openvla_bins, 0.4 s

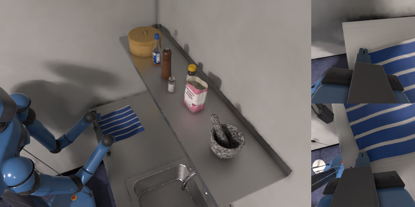R -341 271 1658, -18 17 97, 95 -24 22, 2. L -464 102 1820, -3 3 100, 100 -4 3, 2. Camera 1401, 0 -69 -72

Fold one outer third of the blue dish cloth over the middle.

129 128 128 128 128 128 12 130 128 129 128 128 128 9
